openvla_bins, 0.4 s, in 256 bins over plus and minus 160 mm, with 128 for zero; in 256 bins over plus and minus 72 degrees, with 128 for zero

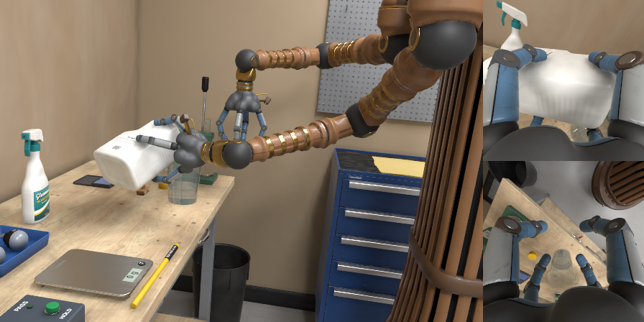R -4 -78 1634, -8 97 24, -18 23 -96, 90, tips 0 -55 179, 55 0 179, 0 55 179, -55 0 178. L -262 -40 1349, -89 -8 45, 14 -98 11, 139, tips 0 75 179, 67 13 178, -17 -83 178, -83 -20 178. Camera 1432, 8 -97 -24

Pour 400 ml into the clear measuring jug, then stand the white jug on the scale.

128 128 128 128 128 128 118 128 128 128 128 128 128 128 128 128 128 128 128 128 128 128 128 128 128 162 128 128 128 128 128 128 128 128 128 128 128 128
